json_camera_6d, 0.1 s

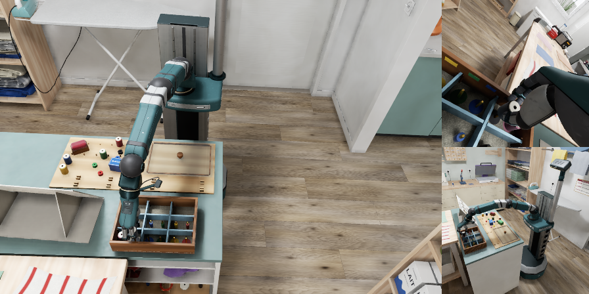R -296 284 1142, -5 68 73, -14 72 -68, 20, tips 14 28 124, 21 62 125, 4 64 125. Base. Camera 1133, 6 -68 -73
{"arm": {"position": [-0.296, 0.284, 1.142], "rotation": [0.988, 0.143, -0.059, -0.145, 0.718, -0.680], "gripper": 0.020, "thumb": [0.014, 0.028, 0.124], "index": [0.021, 0.062, 0.125], "middle": [0.004, 0.064, 0.125]}, "base": [0.000, 0.000, 0.000]}

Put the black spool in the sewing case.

{"arm": {"position": [-0.296, 0.289, 1.147], "rotation": [0.988, 0.142, -0.059, -0.144, 0.719, -0.680], "gripper": 0.005, "thumb": [0.015, 0.038, 0.122], "index": [0.020, 0.056, 0.124], "middle": [0.004, 0.060, 0.124]}, "base": [0.000, 0.000, -0.001]}
